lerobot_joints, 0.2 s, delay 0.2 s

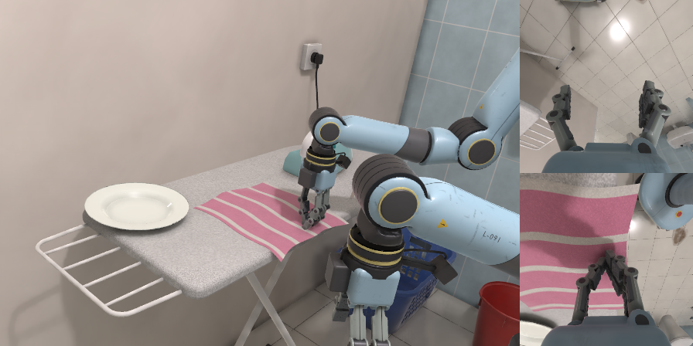R joints 15 3 81 2 -96 -44, 459 -263 888, 0 -1 -100, -68 73 -1, 0. L joints 25 0 84 0 -108 0, 501 241 977, 0 0 -100, 0 100 0, 104. Torso joints 633. Camera 704 738 1426, -11 -91 -39, -99 7 12
{"right_j1.pos": 15.4, "right_j2.pos": 2.8, "right_j3.pos": 81.0, "right_j4.pos": 2.3, "right_j5.pos": -96.1, "right_j6.pos": -43.7, "right_grip.pos": 0, "left_j1.pos": 24.6, "left_j2.pos": 0.0, "left_j3.pos": 83.8, "left_j4.pos": 0.0, "left_j5.pos": -108.3, "left_j6.pos": 0.0, "left_grip.pos": 100, "t1.pos": 632.8}

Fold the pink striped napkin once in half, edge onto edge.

{"right_j1.pos": 14.9, "right_j2.pos": 2.1, "right_j3.pos": 82.8, "right_j4.pos": 1.0, "right_j5.pos": -96.6, "right_j6.pos": -43.6, "right_grip.pos": 17, "left_j1.pos": 24.6, "left_j2.pos": 0.0, "left_j3.pos": 83.8, "left_j4.pos": 0.0, "left_j5.pos": -108.3, "left_j6.pos": 0.0, "left_grip.pos": 100, "t1.pos": 632.7}
